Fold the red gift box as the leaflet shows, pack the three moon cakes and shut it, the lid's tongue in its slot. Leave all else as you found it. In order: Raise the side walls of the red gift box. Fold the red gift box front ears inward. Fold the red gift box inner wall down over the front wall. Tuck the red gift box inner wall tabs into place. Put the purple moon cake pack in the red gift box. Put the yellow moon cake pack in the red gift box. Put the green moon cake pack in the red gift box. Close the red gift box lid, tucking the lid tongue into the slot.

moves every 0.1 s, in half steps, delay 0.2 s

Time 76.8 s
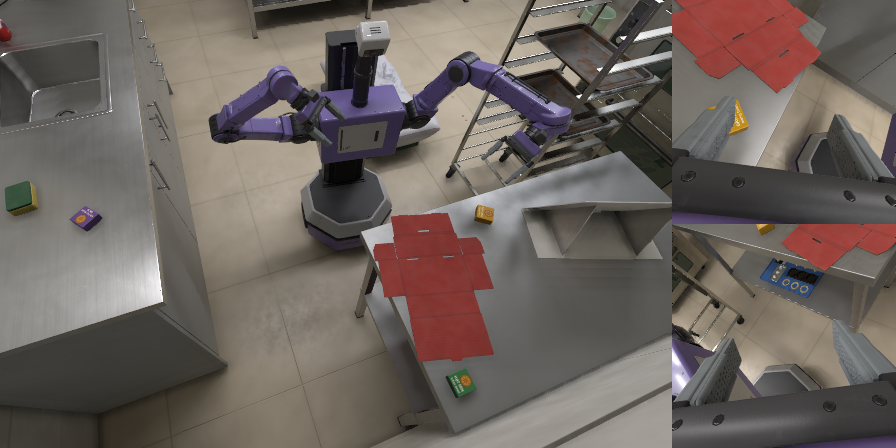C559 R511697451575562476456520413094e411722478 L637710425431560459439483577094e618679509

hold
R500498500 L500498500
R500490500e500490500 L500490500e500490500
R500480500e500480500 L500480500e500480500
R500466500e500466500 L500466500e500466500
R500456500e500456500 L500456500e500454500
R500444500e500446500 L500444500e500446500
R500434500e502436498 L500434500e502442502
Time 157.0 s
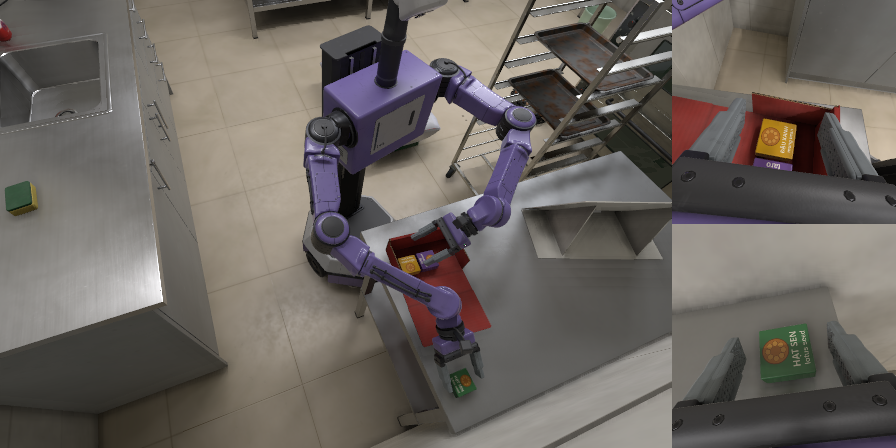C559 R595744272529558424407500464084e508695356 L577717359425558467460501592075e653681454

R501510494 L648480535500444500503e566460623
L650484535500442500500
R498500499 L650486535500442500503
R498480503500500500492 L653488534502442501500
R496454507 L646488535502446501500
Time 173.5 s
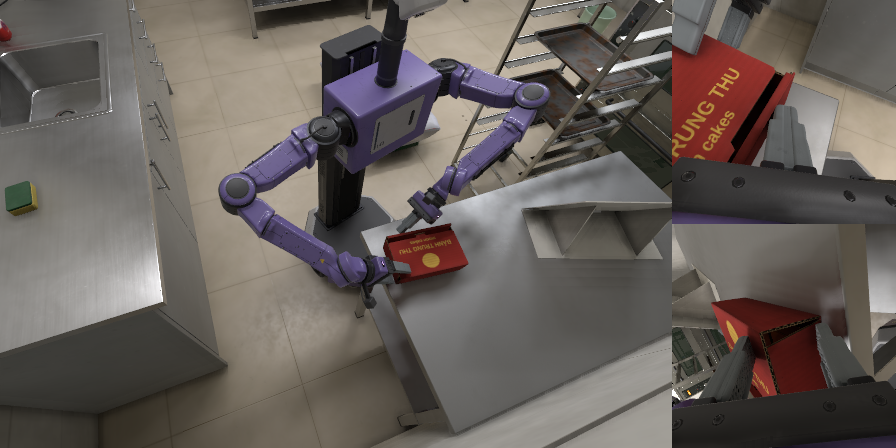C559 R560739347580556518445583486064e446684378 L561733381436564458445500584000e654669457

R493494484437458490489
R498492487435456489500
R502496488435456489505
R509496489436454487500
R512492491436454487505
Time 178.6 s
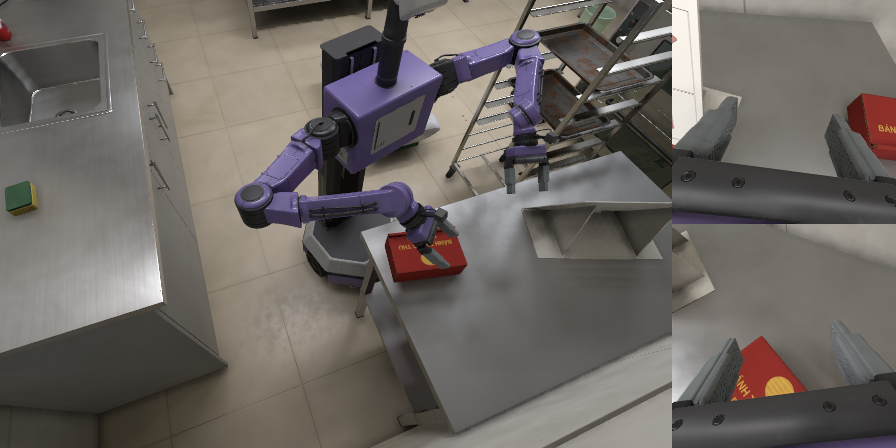C559 R585700348575558468460500408090e461678366 L651701397510558419401500488090e666666523

hold
hold
hold
hold
hold
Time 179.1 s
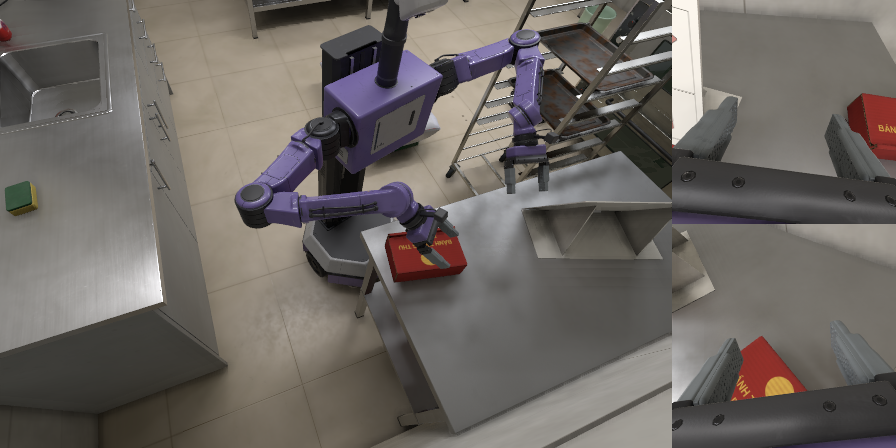C559 R585701348575558468460500408090e461678366 L651701397510558419401500488090e666666523

done
